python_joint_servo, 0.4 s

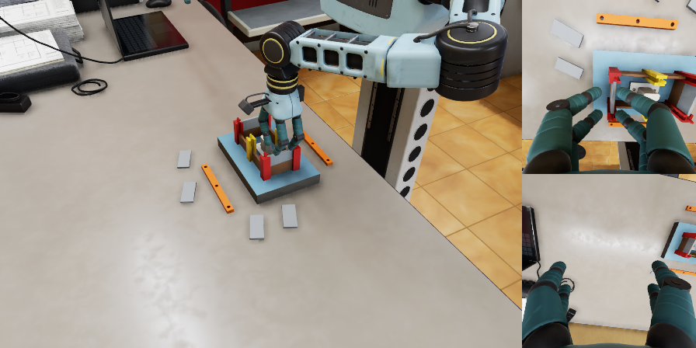R joints 101 82 -79 116 -79 109 126, 382 -360 313, 0 0 -100, 0 100 0, 112, tips 19 -66 131, 19 66 131, -19 66 131, -19 -66 131. L joints 84 40 -96 112 -98 81 -25, 421 109 126, 1 -2 -100, -12 -99 2, 19, tips 19 18 131, 19 -18 131, -19 -17 131, -19 17 131. Torso joints 675. Camera 869 690 680, -42 -62 -66, -82 58 -2
right.servo_j([1.771, 1.437, -1.387, 2.029, -1.373, 1.899, 2.198])
right.gripper.move(0.112)
right.move_thumb(0.019, -0.066, 0.131)
right.move_index(0.019, 0.066, 0.131)
right.move_middle(-0.019, 0.066, 0.131)
right.move_ring(-0.019, -0.066, 0.131)
left.servo_j([1.472, 0.706, -1.671, 1.950, -1.710, 1.420, -0.438])
left.gripper.move(0.019)
left.move_thumb(0.019, 0.018, 0.131)
left.move_index(0.019, -0.018, 0.131)
left.move_middle(-0.019, -0.017, 0.131)
left.move_ring(-0.019, 0.017, 0.131)
torso.move(0.675)

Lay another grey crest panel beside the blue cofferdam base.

left.servo_j([1.474, 0.666, -1.681, 1.948, -1.707, 1.447, -0.451])
left.gripper.move(0.020)
left.move_middle(-0.019, -0.018, 0.131)
